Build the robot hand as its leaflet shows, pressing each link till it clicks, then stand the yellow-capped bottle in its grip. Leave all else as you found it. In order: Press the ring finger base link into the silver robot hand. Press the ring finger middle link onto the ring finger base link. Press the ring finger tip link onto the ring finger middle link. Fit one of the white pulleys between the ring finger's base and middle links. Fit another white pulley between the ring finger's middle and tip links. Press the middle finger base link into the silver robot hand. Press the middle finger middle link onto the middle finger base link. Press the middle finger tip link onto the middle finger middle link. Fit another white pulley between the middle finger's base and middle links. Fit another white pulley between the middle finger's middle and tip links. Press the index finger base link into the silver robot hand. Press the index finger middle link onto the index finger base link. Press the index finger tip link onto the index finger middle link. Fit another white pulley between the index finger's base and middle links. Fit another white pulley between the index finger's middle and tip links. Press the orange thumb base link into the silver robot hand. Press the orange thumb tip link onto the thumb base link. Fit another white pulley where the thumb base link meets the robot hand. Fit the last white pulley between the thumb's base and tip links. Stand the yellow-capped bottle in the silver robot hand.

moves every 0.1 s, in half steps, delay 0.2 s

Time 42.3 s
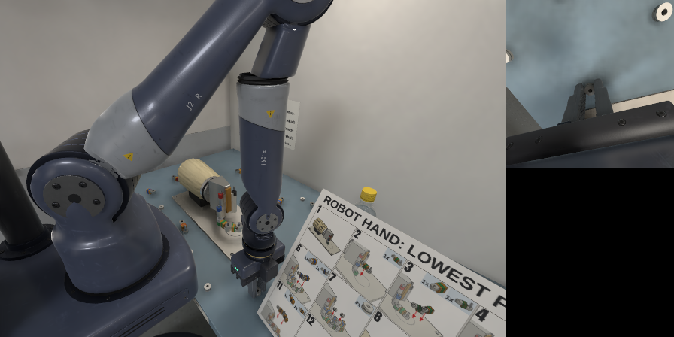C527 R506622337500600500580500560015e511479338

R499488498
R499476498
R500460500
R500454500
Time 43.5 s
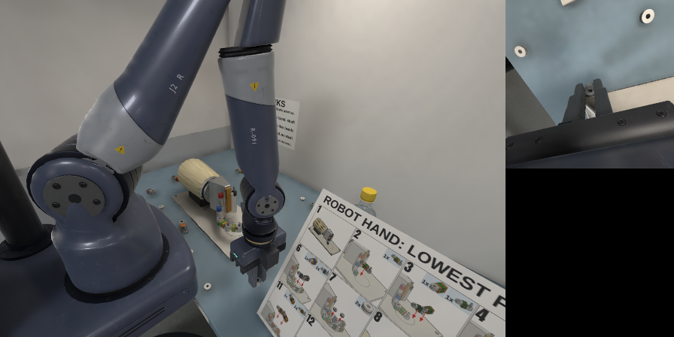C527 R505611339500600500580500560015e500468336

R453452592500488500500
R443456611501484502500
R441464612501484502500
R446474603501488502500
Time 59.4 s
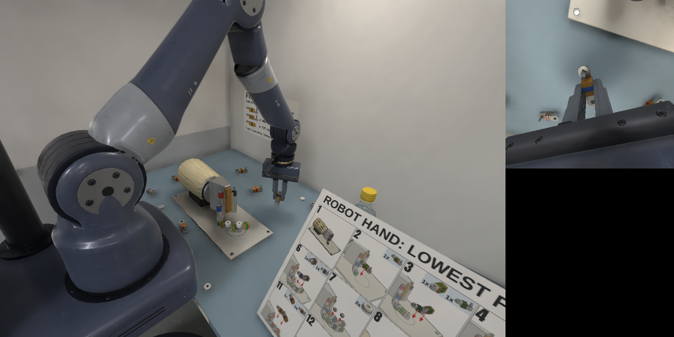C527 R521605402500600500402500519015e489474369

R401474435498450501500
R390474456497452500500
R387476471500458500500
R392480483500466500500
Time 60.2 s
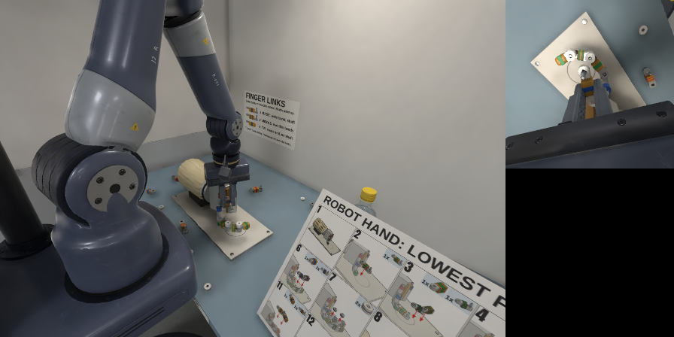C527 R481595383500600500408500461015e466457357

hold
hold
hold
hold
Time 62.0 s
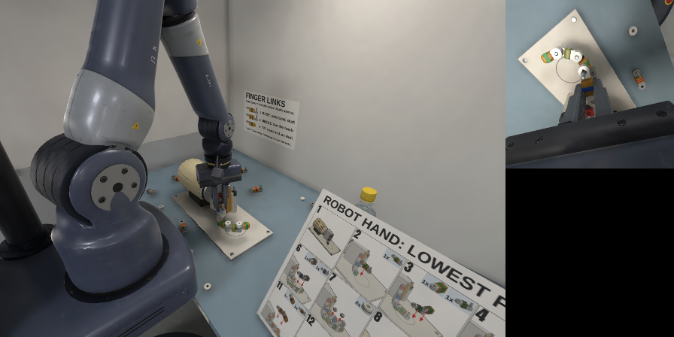C527 R479597383500600499408500460015e466459360

R499510498
R499512498
R502510499
R502510499
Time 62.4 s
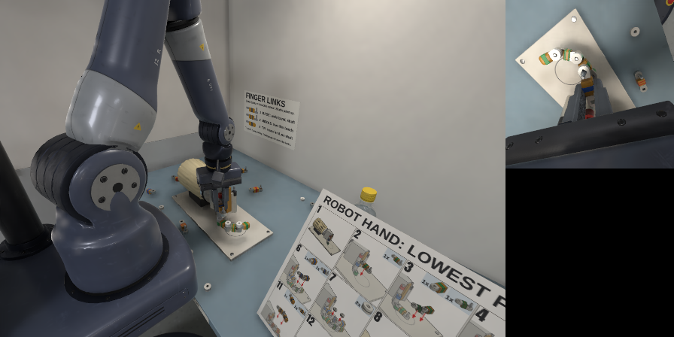C527 R479600383500600499409500459015e468460363

R500514500
R500510500
hold
hold
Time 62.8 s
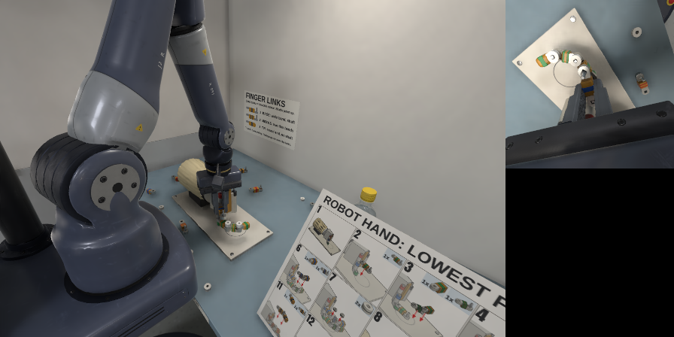C527 R479602383500600500409500459015e469461364

R502502499
R502500499500500500514
R502500499500500500512
hold
hold
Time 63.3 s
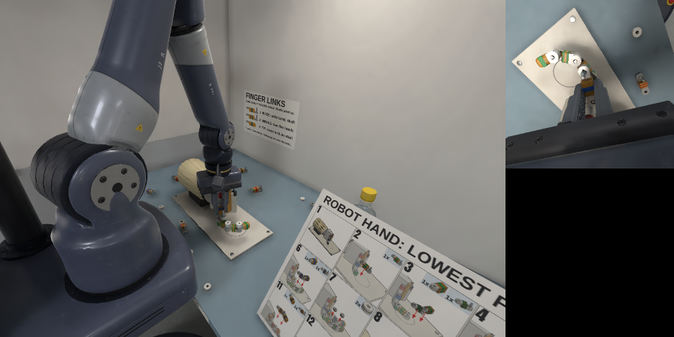C527 R479602383500600500409499459027e469461364

R499496498
R499478498
R506458498
R536442493500494500500
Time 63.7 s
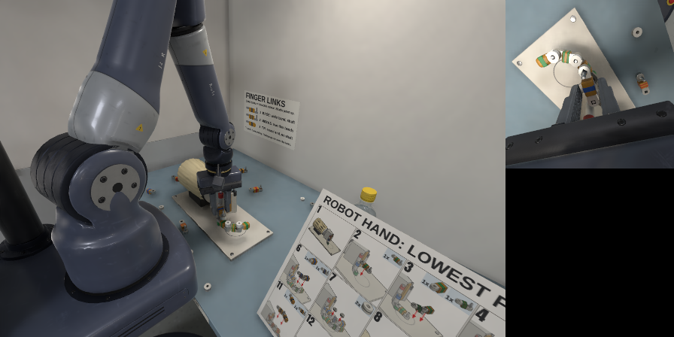C527 R479601383500600499409499459027e468460362

R572440488500488500500
R602468483500484500500
R623504483500480500500
R631526492499478498500
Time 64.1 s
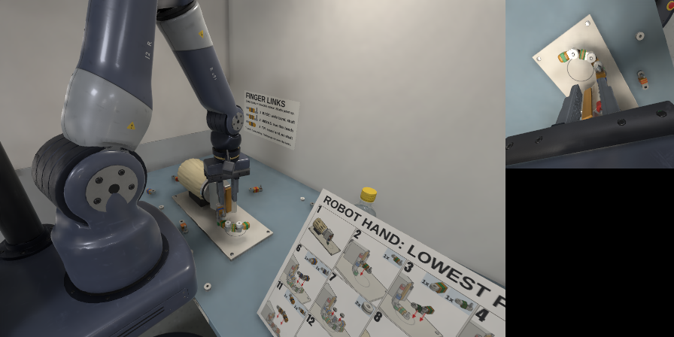C527 R490590382500600500411500454027e468456351

R630534503499474498500
R623538523499472498500
R619540542499472498500
R611538560500472497500
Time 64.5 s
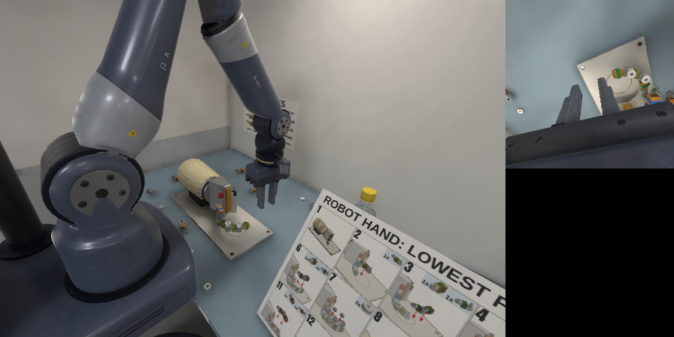C527 R518595382499600500421499439027e487465356

R606538573502474499500
R599538583502474499500
R590536588500476497500
R576530585500482497500
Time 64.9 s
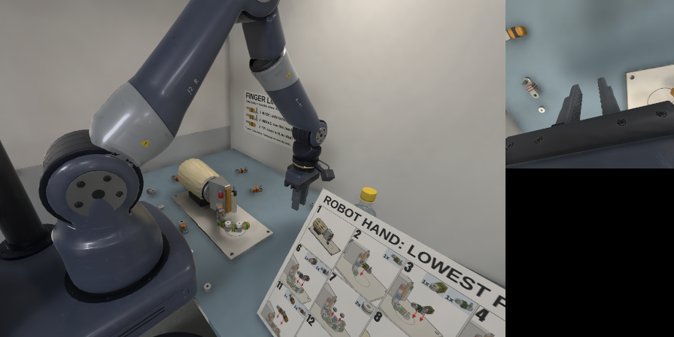C527 R542604397499600500435499424027e501482365

R563526575502486499500
R546520556502490499500
R527514537502494499500
R511506519
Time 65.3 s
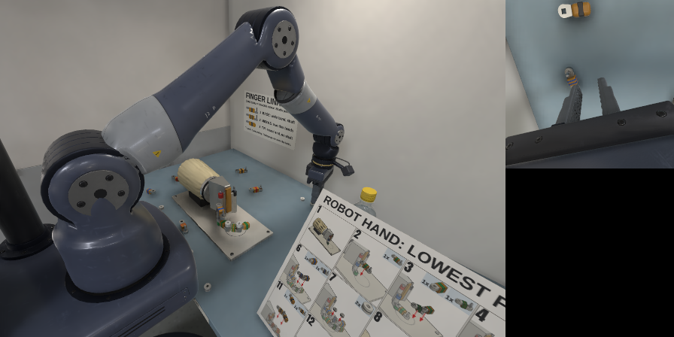C527 R559610415500600500446500416027e508498374

hold
hold
hold
R497510500
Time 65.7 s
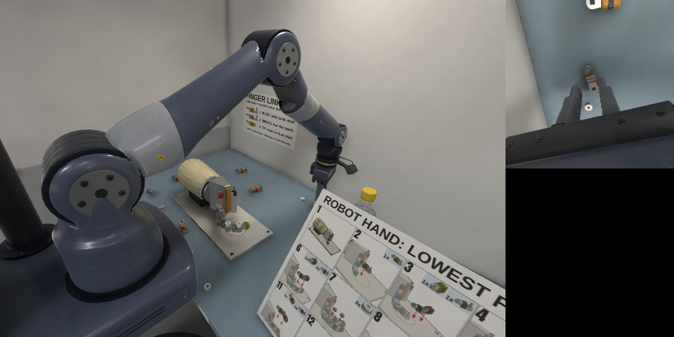C527 R561611418500600500447500415027e509500375

R494522502500498500500
R494534502
R497538500
R499536498
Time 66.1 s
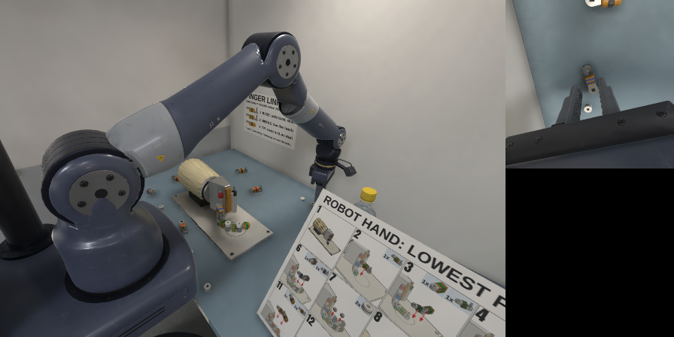C527 R560615418500600500448500415027e509503376

R499528498
R499518498
R500508500500500500473
hold
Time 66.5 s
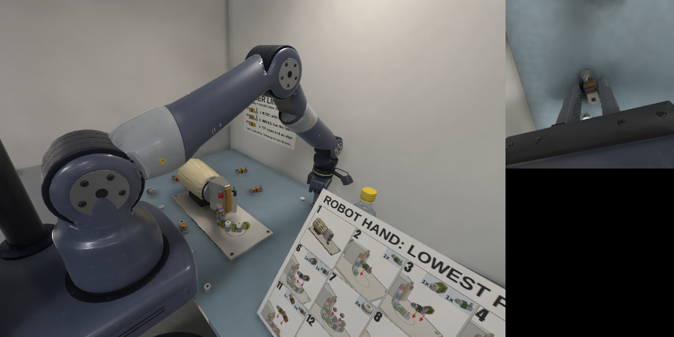C527 R560623418500600500448500415027e511508377

hold
hold
R499496498
R499486498
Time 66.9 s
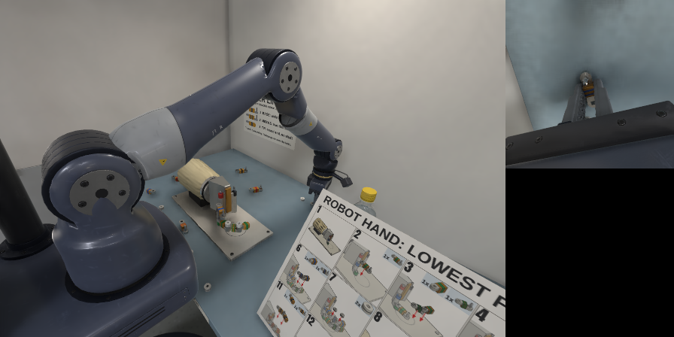C527 R560623419500600500448500415015e511508377

R500474497
R500460497
R499452498
R497468497
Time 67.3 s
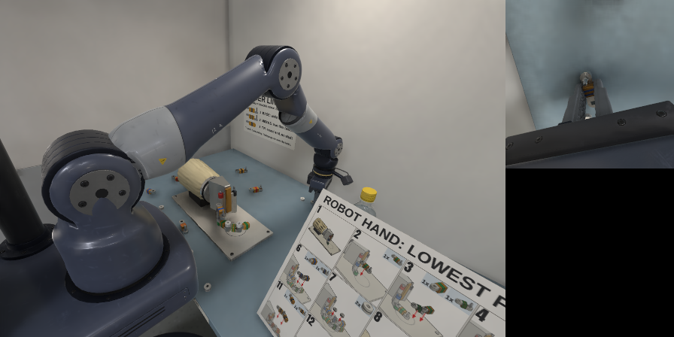C527 R560618418500600500448500415015e510504376

hold
hold
R500498500
R495496497
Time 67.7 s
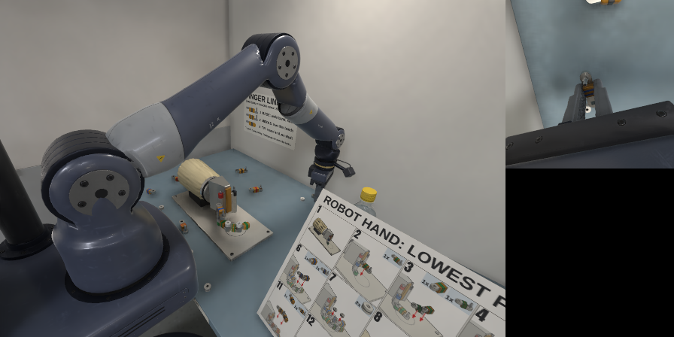C527 R560614418500600500448500415015e509502376

R474490485500498500500
R451484471
R425476457500496500500
R406470447500494500500
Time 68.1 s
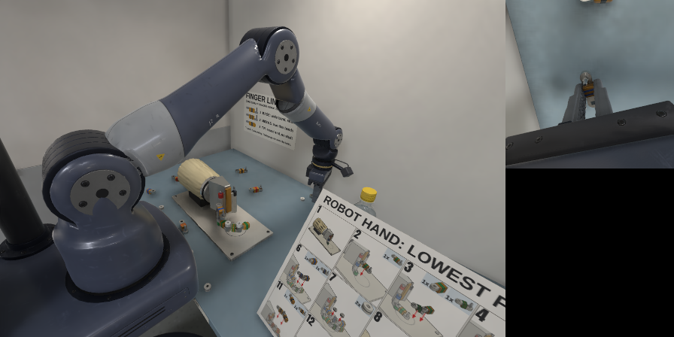C527 R555612415500600500449500414015e506496374

R398466443500492500500
R396466442498490501500
R396468442498490501500
R398468443498490501500
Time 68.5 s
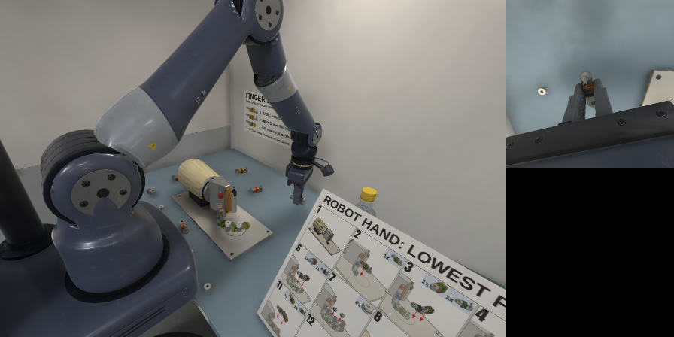C527 R533605403501600500454500411015e495478368

R398468443500490503500
R396470442501492502500
R395472440500492500500
R396474442498492501500
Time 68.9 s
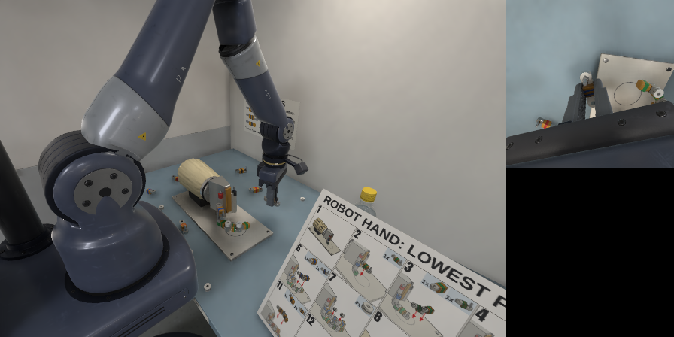C527 R511599390500600501460501408015e482465361

R407480448498494501500
R421488455498494501500
R443500468
R466508479501498502500
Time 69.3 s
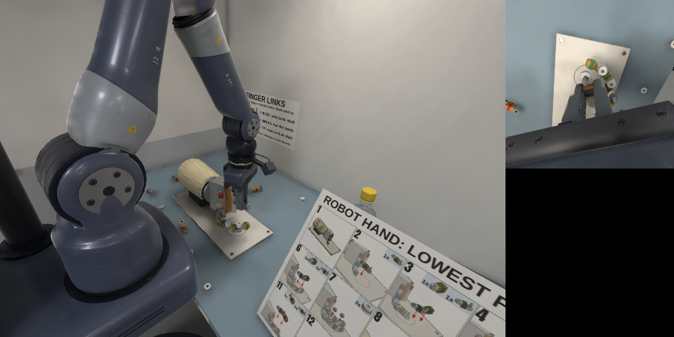C527 R489594378501600500466500406015e470457354

R485506489
hold
hold
R500500500
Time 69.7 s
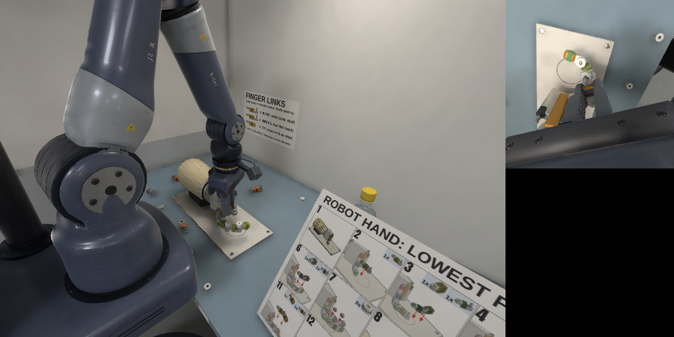C527 R486595376500600500466500406015e468456353

hold
R500504500
R501508502
R501510502
R500510500
R500510497
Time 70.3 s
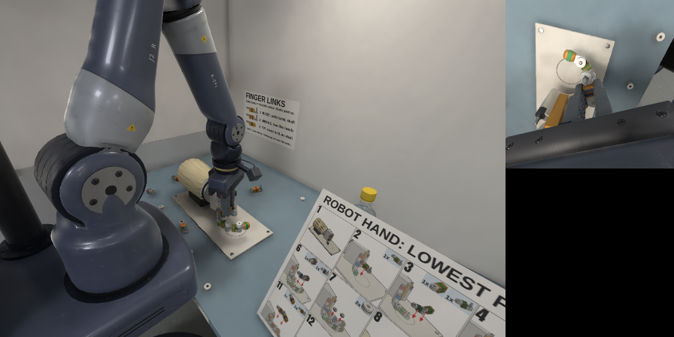C527 R486597376500600500466500406015e470458355

R500510497
R500510500
R500510500
R499512498
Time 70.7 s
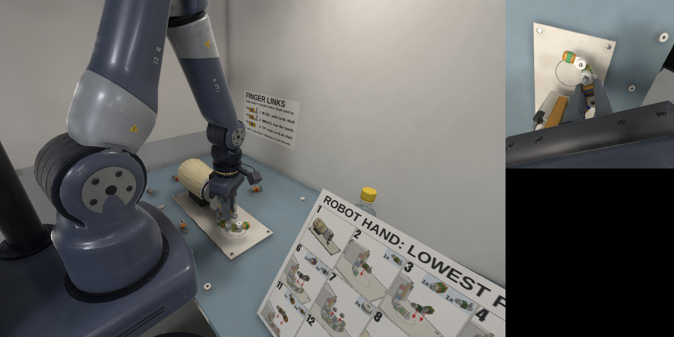C527 R486599376500600500466500406015e472459357

R499512498
R499512498
R500516500
R500510500
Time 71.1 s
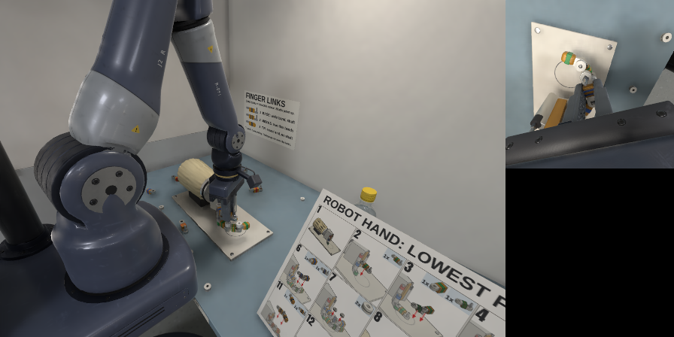C527 R486602376500600500466500406015e473461359

hold
hold
R500502500
R500500500500500500514
R500500500500500500512
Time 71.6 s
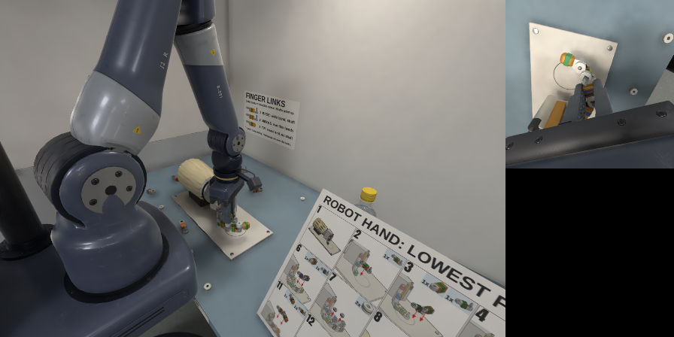C527 R486602376500600500466500406015e474461360

hold
hold
R500494497
R500478497
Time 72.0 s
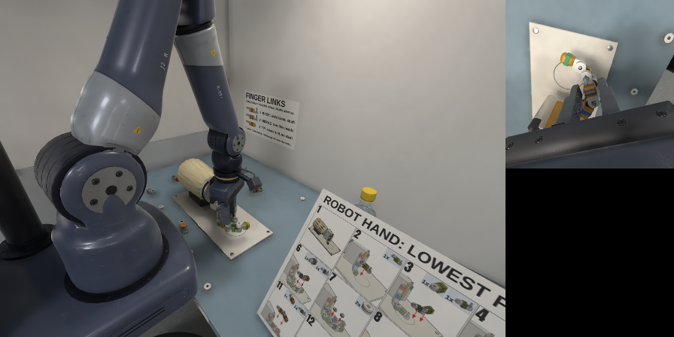C527 R486602376500600500466500406027e474461360

R497458500500498500500
R484432506500480500500
R465416515500460500500
R433438527500440500500
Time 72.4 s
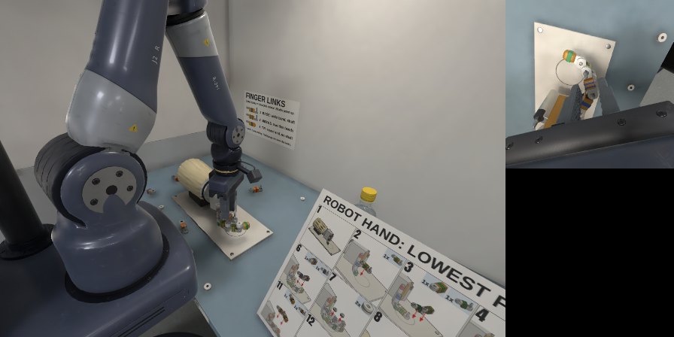C527 R485593377500600500472500404027e466455352

R407476539500424500500
R401504544500416500500
R406520542500414503500
R415528539500416503500
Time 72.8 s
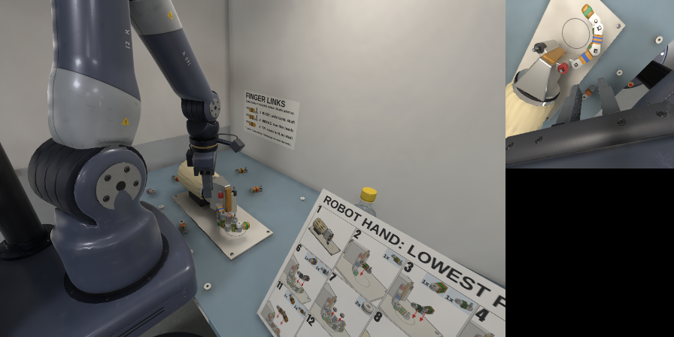C527 R464586385501600500533500406027e453452347

R420530543501414502500
R426528546500414500500
R429528549500414500500
R433528551500414503500
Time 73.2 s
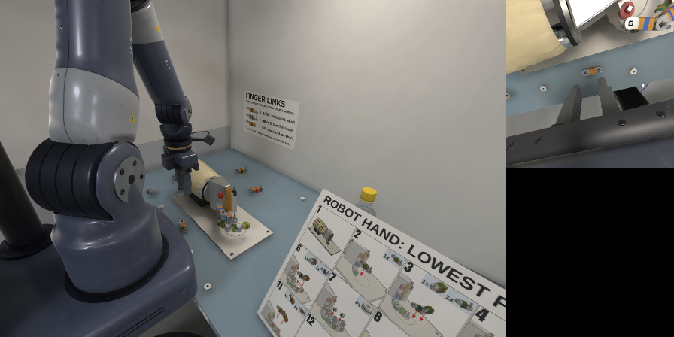C527 R449591393501600500579499438027e447455359

R434528552500414503500
R435528556501414502500
R436530558501414502500
R436530561500414500500
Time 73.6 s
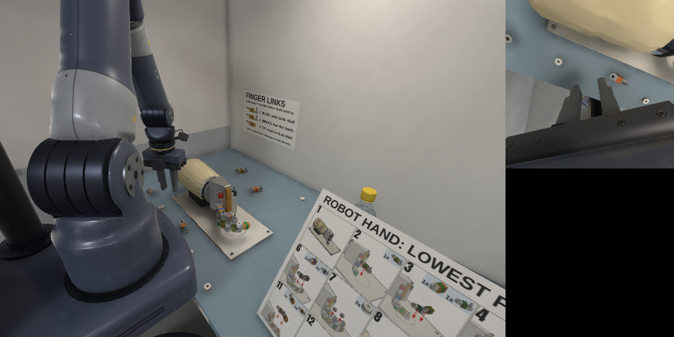C527 R434598405500600500600500499027e439461371

R436530566500416500500
R433530572501416502500
R432532578501418502500
R435530575500430500500
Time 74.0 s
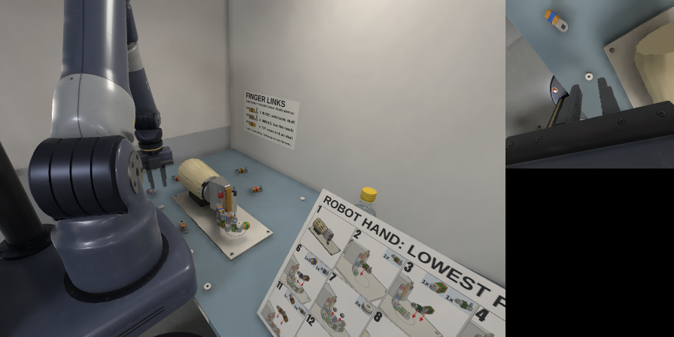C527 R419605420500600500580500560027e430470382

R444526567500444500500
R460518548501464502500
R474512531503480500500
R488504513503490500500
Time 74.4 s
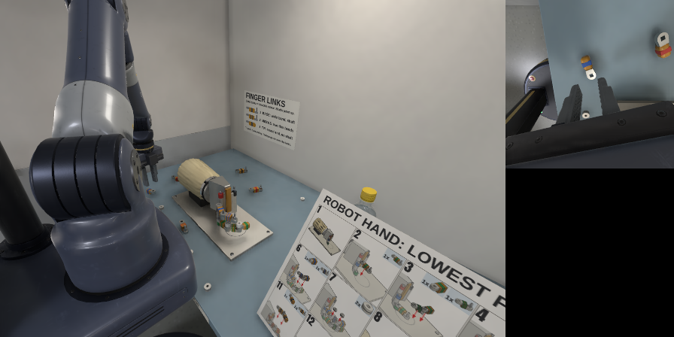C527 R407611434500600499547501588027e422481390

R497500503
hold
hold
hold
hold
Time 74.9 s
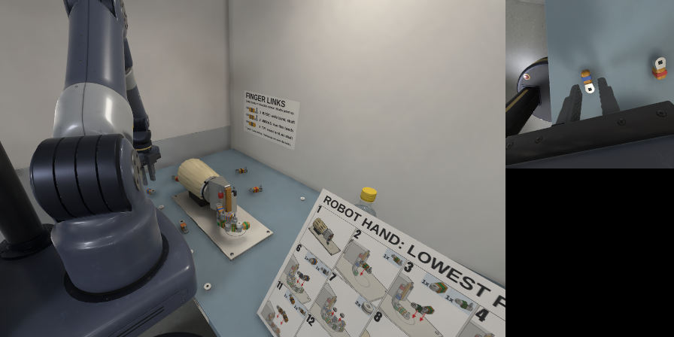C527 R405611436500600500543500590027e421482391

R502498499
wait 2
R500510494500502500500
R499522490
R499534493500502500500
R499540496
R500536497
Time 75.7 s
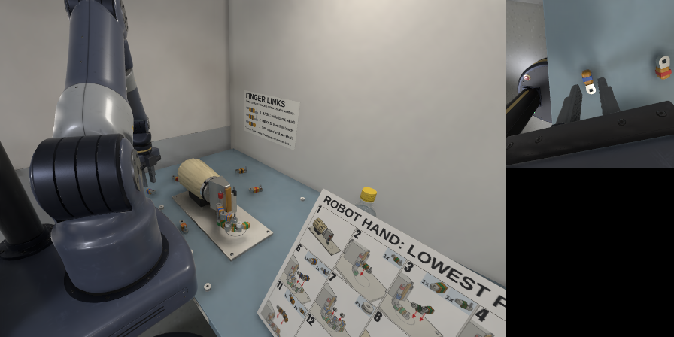C527 R405615435500600500544500590027e420485393

R500528497
R502516499
R502508499500500500473
hold
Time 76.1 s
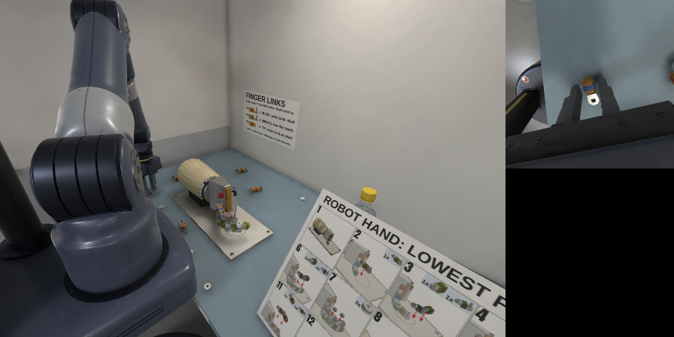C527 R405623435500600500545500590027e419489396

hold
hold
hold
R502488499
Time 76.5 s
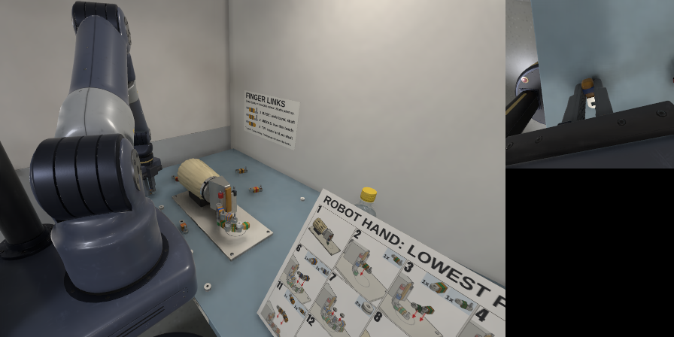C527 R405623435501600500545500590015e419489396

R502474499
R502458499
R500454497
R500468497
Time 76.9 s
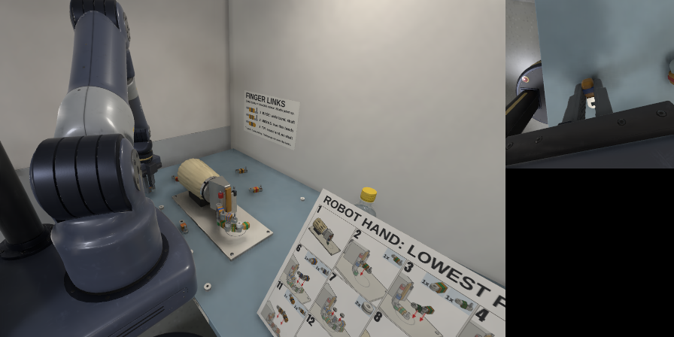C527 R405616435500600500545500590015e420486394

hold
hold
hold
R513482478501510502500
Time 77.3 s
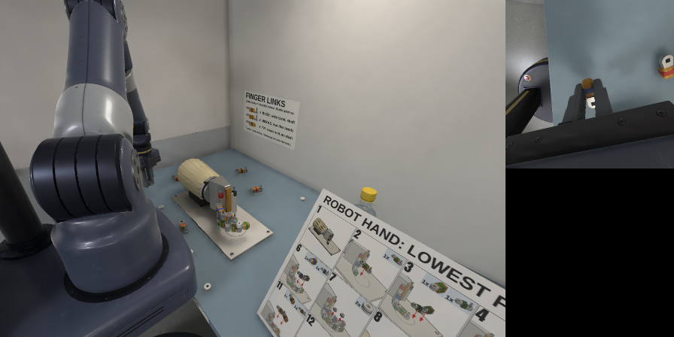C527 R405614435501600500545500590015e421483392

R527464455501522502500
R543458428500538500500
R556462403498552501500
R563468392498564501500
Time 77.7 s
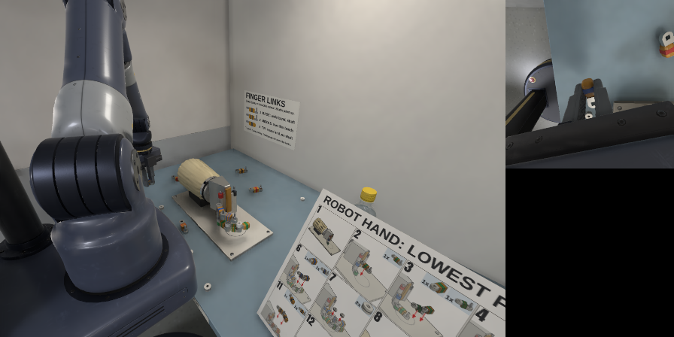C527 R411608426500600500559500581015e424475386

R567472391499572498500
R574474396499578498500
R579474402498582501500
R588474410498586501500
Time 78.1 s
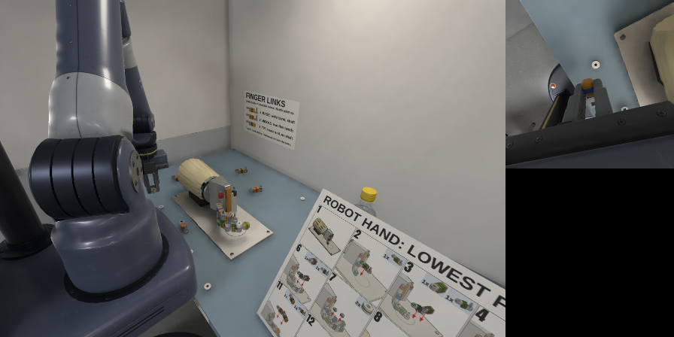C527 R426601403500600500592500539015e433463373

R598472420499588498500
R608472432499588498500
R616474444499586498500
R622474457499584498500
